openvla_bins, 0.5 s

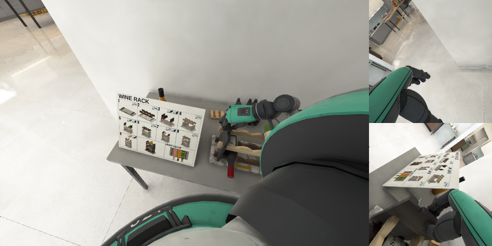R 186 19 557, -2 42 91, -97 -21 8, 8, tips 15 35 124, 23 57 125, 6 58 125, -10 43 56, -22 42 51. L -532 -91 180, -1 62 78, 45 70 -55, 96, tips 15 12 123, 21 -106 124, 4 -106 125, -13 -107 122, -28 -104 102. Base. Head -27 50. Camera 657, 1 -62 -78

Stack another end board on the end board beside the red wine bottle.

128 128 128 128 128 128 47 127 115 131 128 137 130 128 136 130 128 128 129 128 127 129 128 128 128 128 128 128 255 128 128 128 128 128 128 128 128 128 128 128 128 128 128 128 128 128 128 128 128
